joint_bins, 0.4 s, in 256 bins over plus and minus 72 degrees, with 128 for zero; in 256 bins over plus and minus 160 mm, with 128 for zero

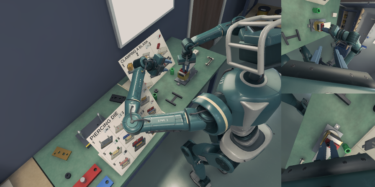R joints 102 22 -105 94 -79 79 100, 458 -60 928, -1 -1 -100, 51 86 -1, 13. L joints 92 63 -75 109 -46 65 -136, 421 128 1107, 1 -82 -57, 0 -57 82, 41. Torso joints 358. Base. Camera -170 618 1814, 57 -28 -77, -56 -82 -12

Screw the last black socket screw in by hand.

128 128 128 128 128 128 125 41 128 128 128 128 128 128 128 94 128 128 128 128
